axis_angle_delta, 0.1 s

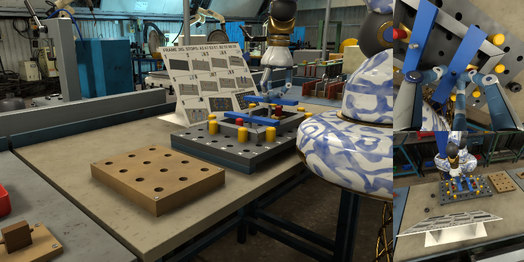R 214 -294 117, 7 1 -100, -71 -70 -6, 18, tips 0 -32 146, 7 8 142, -3 8 144. Base. Camera 432 638 298, 2 -96 -29, -100 -1 -2

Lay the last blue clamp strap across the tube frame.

position: -0.1 0.0 0.0; rotation: 0.01 -0.90 -0.43 0.5; gripper: 0.3; thumb: 0.0 2.4 -1.0; index: -1.6 -1.3 -1.2; middle: 1.6 -2.0 -1.7
base: 0.0 0.0 0.0
